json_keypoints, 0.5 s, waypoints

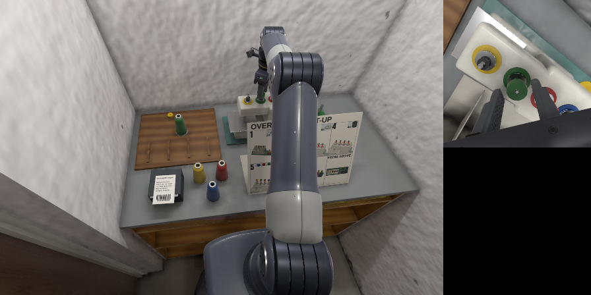R 694 -111 228, 0 0 -100, 80 -60 0, 40. Base. Head -7 54. Camera 15 144 818, 58 -7 -81, -13 -99 0
{"arm": {"points": [694.7, -110.6, 348.0, 670.4, -93.2, 228.0, 718.4, -129.1, 228.0]}, "base": [0.0, 0.0, 0.000], "head": [-0.127, 0.942]}

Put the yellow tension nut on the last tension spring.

{"arm": {"points": [695.1, -109.4, 363.8, 671.1, -91.0, 243.9, 719.1, -126.8, 243.8]}, "base": [0.0, -0.4, 0.000], "head": [-0.126, 0.941]}
